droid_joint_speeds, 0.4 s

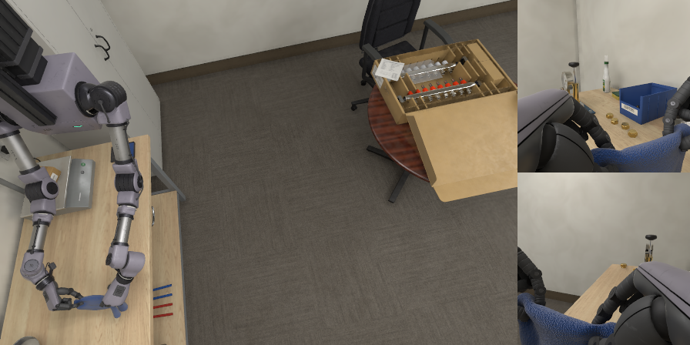R joints 33 -6 57 47 -44 -20, 682 -53 181, 14 65 -75, 95 12 28, 0, tips 16 36 123, 21 57 125, 5 45 63, -12 43 56, -28 40 51. L joints 33 -5 56 49 -45 -21, 684 59 182, 14 -65 -75, -95 13 -29, 1, tips 16 -35 123, 21 -57 124, 5 -45 63, -12 -43 56, -28 -40 51. Torso joints 719. Base. Camera 776 785 1386, -45 -5 -89, 7 99 -9

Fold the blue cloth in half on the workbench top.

[0.00, 0.00, 0.00, 0.00, 0.00, 0.00, 1.00, 0.000, 0.000, 0.000, 0.000, 0.000, 0.000, 0.000, 0.000, 0.000, 0.000, 0.000, 0.000, 0.000, 0.000, 0.000, 0.00, 0.00, 0.00, 0.00, 0.00, 0.00, 1.00, 0.000, 0.000, 0.000, 0.000, 0.000, 0.000, 0.000, 0.000, 0.000, 0.000, 0.000, 0.000, 0.000, 0.000, 0.000, 0.000, 0.000, 0.000, 0.000]
